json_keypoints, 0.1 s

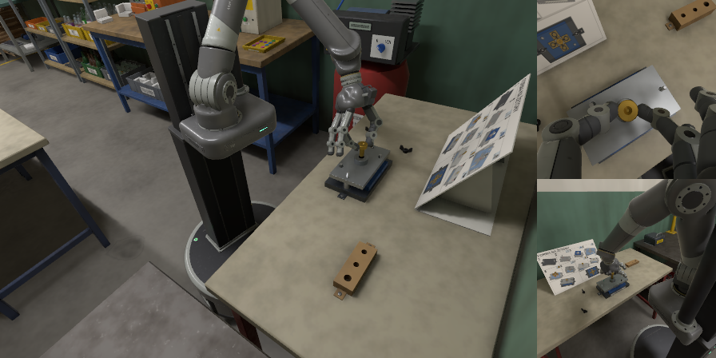R 434 268 133, 48 -20 -85, -35 -94 3, 23, tips 0 -22 175, 30 95 176, 0 24 177, -30 95 176. Base. Camera 907 -425 725, -62 43 -66, 64 76 -10
{"arm": {"points": [377.2, 292.7, 235.6, 441.8, 288.1, 132.4, 427.0, 248.1, 133.7], "thumb": [0.0, -22.3, 175.1], "index": [30.3, 95.0, 175.9], "middle": [0.0, 23.6, 177.3], "ring": [-30.3, 95.0, 175.9]}, "base": [0.0, 0.0, 0.000]}

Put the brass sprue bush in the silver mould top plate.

{"arm": {"points": [377.6, 292.9, 230.5, 439.6, 281.4, 127.5, 430.0, 255.4, 128.3], "thumb": [0.0, -4.6, 168.3], "index": [30.3, 94.8, 176.0], "middle": [0.0, -4.4, 165.3], "ring": [-30.3, 94.9, 176.0]}}
